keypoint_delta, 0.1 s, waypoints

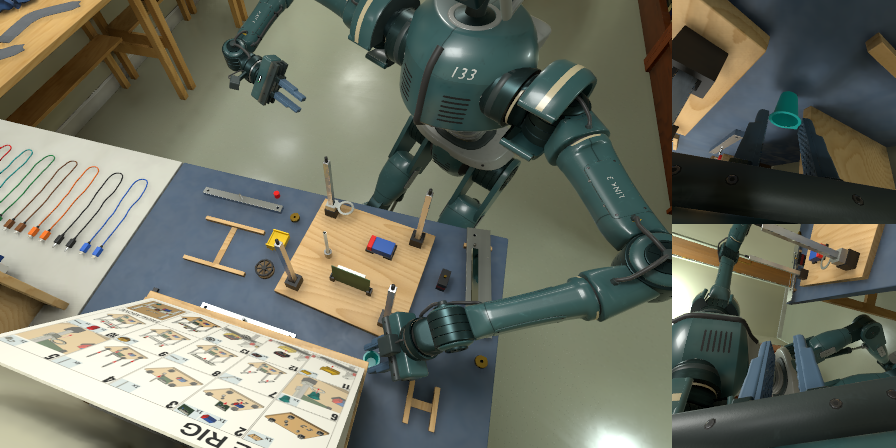R -132 609 722, 75 26 -60, -49 84 -25, 21. L 27 755 140, -57 82 -6, 10 0 -99, 33. Base. Camera 805, -5 86 51, 100 6 0

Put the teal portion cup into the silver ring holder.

R500500500501500501500500500 L504488495501502513509503505 B500500500
